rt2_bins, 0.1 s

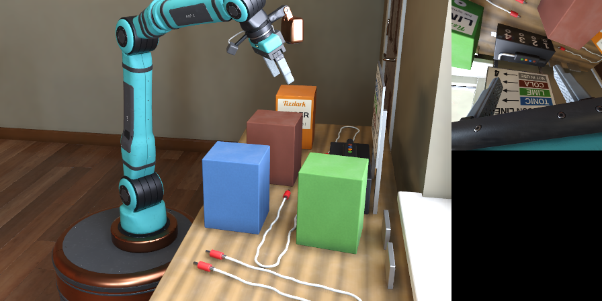R 531 -434 376, 45 14 -88, -30 95 0, 80. Base. Camera 348 -1824 717, 2 93 -37, 100 -3 -2

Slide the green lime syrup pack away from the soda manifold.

0 139 117 114 123 138 147 70 128 128 128
